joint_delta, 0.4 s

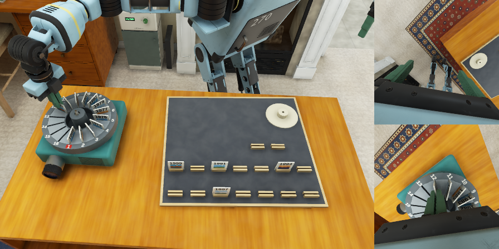R joints 108 127 -88 68 -86 89 -89, 5 -814 140, -1 0 -100, -49 87 1, 2. L joints 124 37 -75 113 108 -106 80, 407 145 284, 0 0 -100, 0 -100 0, 110. Torso joints 439. Base. Camera 736 -804 818, -50 34 -80, 56 83 0

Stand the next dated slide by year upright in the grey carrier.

R508501481504501486502498 B500500500
